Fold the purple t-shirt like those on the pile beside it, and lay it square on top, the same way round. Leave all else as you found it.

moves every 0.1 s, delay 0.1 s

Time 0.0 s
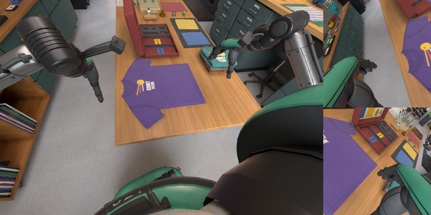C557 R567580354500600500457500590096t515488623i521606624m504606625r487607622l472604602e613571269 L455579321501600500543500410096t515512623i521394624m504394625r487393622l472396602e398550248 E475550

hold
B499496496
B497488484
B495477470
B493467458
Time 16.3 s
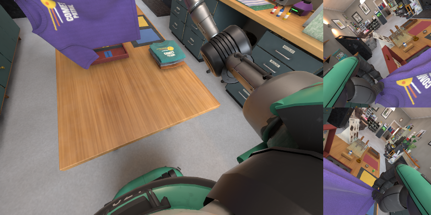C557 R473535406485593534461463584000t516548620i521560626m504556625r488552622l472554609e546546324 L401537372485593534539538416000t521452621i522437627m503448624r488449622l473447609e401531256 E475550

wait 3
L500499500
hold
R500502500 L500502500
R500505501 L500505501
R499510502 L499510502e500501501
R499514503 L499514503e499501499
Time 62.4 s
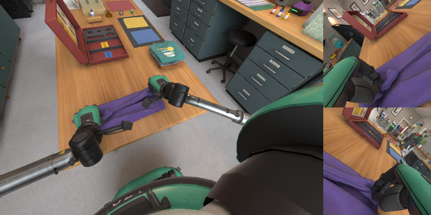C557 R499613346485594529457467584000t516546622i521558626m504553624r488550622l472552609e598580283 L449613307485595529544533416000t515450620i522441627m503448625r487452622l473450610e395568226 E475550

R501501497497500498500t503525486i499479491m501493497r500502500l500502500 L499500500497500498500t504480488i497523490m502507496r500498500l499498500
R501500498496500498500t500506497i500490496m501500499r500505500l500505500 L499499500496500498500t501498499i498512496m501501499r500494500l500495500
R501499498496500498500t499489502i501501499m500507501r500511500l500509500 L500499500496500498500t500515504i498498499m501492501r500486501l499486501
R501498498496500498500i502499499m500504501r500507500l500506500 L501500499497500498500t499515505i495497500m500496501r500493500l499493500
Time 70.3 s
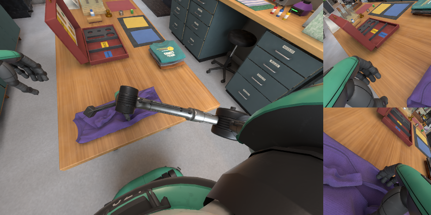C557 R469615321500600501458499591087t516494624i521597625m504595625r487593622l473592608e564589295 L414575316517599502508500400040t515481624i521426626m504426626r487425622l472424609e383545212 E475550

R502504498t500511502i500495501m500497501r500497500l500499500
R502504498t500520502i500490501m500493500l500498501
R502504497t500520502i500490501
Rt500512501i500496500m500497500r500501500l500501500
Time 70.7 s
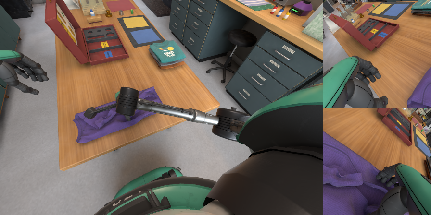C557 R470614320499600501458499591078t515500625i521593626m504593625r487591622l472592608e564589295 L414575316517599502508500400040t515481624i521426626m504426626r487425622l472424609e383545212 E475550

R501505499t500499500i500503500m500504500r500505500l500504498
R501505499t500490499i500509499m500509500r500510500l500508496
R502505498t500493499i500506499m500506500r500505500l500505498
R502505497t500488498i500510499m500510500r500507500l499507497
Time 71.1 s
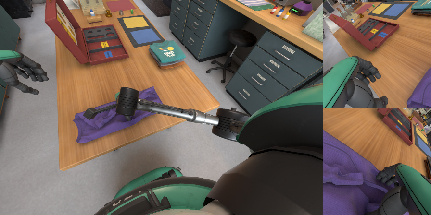C557 R470614319500600501458499591082t515499625i521596626m504596625r487598622l473595607e564589295 L414575316517599502508500400040t515481624i521426626m504426626r487425622l472424609e383545212 E475550

Ri500506499m500506500r500503500
R502504498t501488497i500508498m500510500r500506500l499505497
R502504498t501490497m500509500
Ri501506498m500508500
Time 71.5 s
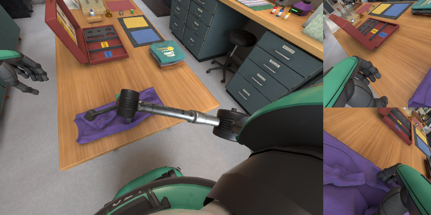C557 R470615319499600501458498591096t515490623i521603625m504603625r487603622l472600604e565590294 L414575316517599502508500400040t515481624i521426626m504426626r487425622l472424609e383545212 E475550

Rm500506500
Rm500505500
Rt501499499
Rt501501500i499500500
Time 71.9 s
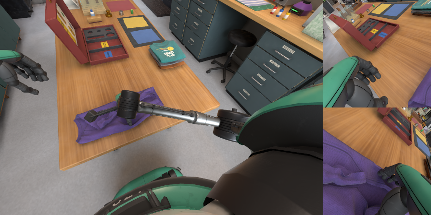C557 R471615318499600502458498591096t515485622i521607624m504606625r487605622l472599605e565590294 L414575316517599502508500400040t515481624i521426626m504426626r487425622l472424609e383545212 E475550

Rt501503500i500499500m500503500
Rt502504501i500498501m500502500 L500501501
Rt503504501i500497501
Rt502504501i500497501m500501500 L500501501
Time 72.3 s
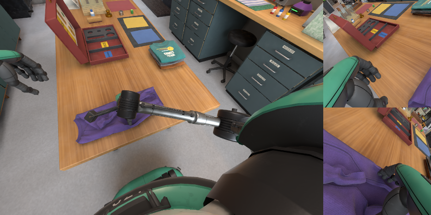C557 R471615318499600502458498591096t516488622i521607624m504606625r487605622l472599605e565590294 L414575317517599502508500400040t515481624i521426626m504426626r487425622l472424609e383545212 E475550

Rt502504501i500497501
Rt502504501
Rt501504501i500498501m501500500
R500502500m500499500
R500500500
R500497500
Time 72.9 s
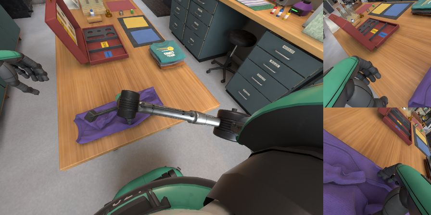C557 R471615318500600502458498591096t518491623i521604625m504606625r487605622l472599605e565590294 L414575317517599502508500400040t515481624i521426626m504426626r487425622l472424609e383545212 E475550

R500493500 L500500500
R500488500t500501500m500499500
R500485500t497498501i500501500
R500485500t496497500m500499500e497495507
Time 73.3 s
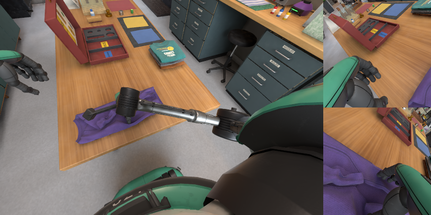C557 R471612318500600501458499591096t518494623i521603625m504605625r487605622l472600605e565589295 L414575317517599502508500400040t515481624i521426626m504426626r487425622l472424609e383545212 E475550

R499485500t499497500
R500485501t500501500i500499500r500495500l500500501
R500485504t500508502i500498501m500497501r500493500l500499501
R501484508t499505501i500501500m500497500r500499500l500498501
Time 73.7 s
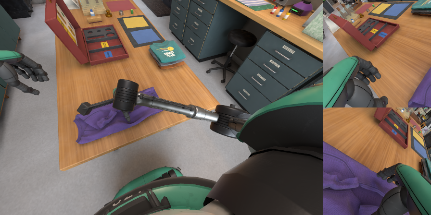C557 R471605318500600501458499591096t516491624i521602626m504604625r487604622l472600605e563588297 L414575317517599502508500400040t515481624i521426626m504426626r487425622l472424609e383545212 E475550

R502483512t499504500i500500499m500495500r500497500l500499500
R504483514499500500500t500502499i500493499m500496499r500496500l500498501
R505482517t500503499m500495500r500496500
R505482518t500504500i500494499m500495500r500496500l500495503
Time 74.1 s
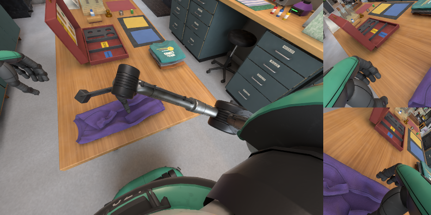C557 R472598323500600500458500591086t515497625i521598627m504599625r487598622l472598606e561586300 L414575317517599502508500400040t515481624i521426626m504426626r487425622l472424609e383545212 E475550

R505483517t500506500i500499499m500494500r500496500l500494503
R507484517t500506500i500495500m500495500l500497501
R509484517500500501500t500505500m500495500r500496500l500496501
R511483517499500502500t500505500i500495500m500495500r500496500l500495501
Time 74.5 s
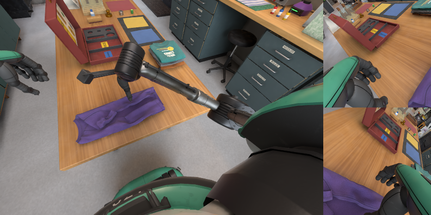C557 R474591330500600500458500591074t515504624i521591625m504593625r487593622l472592608e561583303 L414575317517599502508500400040t515481624i521426626m504426626r487425622l472424609e383545212 E475550

R512483518t500504500i500495500m500495500r500496500
R514483519499500501500t500505500i500495500m500495500r500496500l500495500
R515484519499500502500t500504500i500496500m500495500r500496500
R514485518t500505500i500495500m500495500r500496500l500496500
